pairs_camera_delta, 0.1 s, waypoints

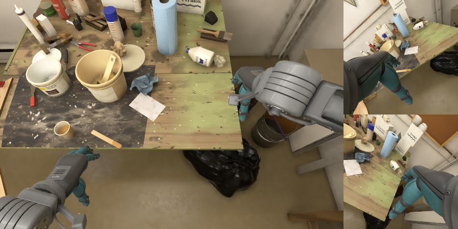R 185 -45 556, 3 46 89, 1 -89 46, 96, tips 15 -12 123, 21 106 124, 4 106 125, -13 107 122. L -210 162 525, 4 46 89, -1 89 -46, 96, tips 15 12 123, 21 -106 124, 4 -106 125, -13 -107 122. Base. Camera 1587, -4 -46 -89

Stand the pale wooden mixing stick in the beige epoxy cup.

R: position x=+0 y=-4 z=+0 rotation rx=+0.2 ry=+0.0 rz=+0.0 | L: position x=+0 y=-4 z=+0 rotation rx=+0.2 ry=+0.0 rz=+0.0 | base forward=+35 left=+0 turn_left=+0.0
